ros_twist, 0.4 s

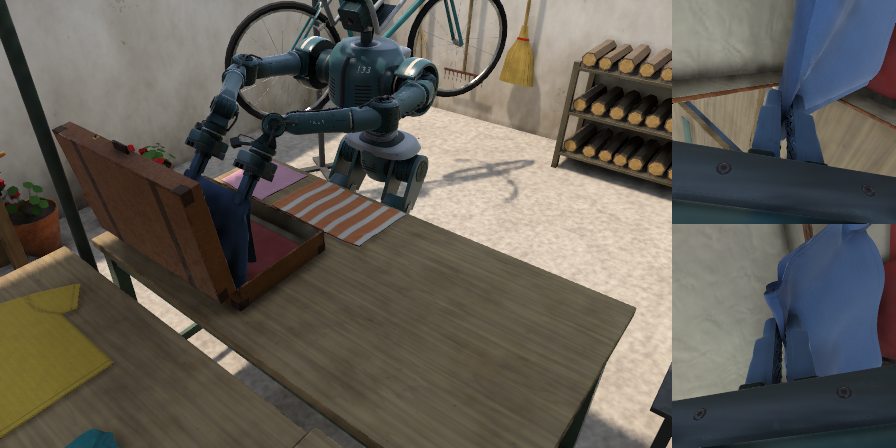R 733 -67 280, 65 -1 -76, -76 2 -65, 6. L 734 129 277, 65 0 -76, -76 1 -65, 7. Base. Camera 1494 1093 1013, -63 -54 -56, -64 77 -2

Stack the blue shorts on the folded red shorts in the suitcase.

right_twist: {linear: {x: -0.014, y: 0.001, z: -0.087}, angular: {x: 0.00, y: 0.13, z: 0.00}}
right_gripper: {position: 0.004}
left_twist: {linear: {x: -0.015, y: 0.000, z: -0.088}, angular: {x: 0.01, y: 0.11, z: 0.00}}
left_gripper: {position: 0.006}
cmd_vel: {linear: {x: 0.000, y: 0.000}, angular: {z: 0.000}}
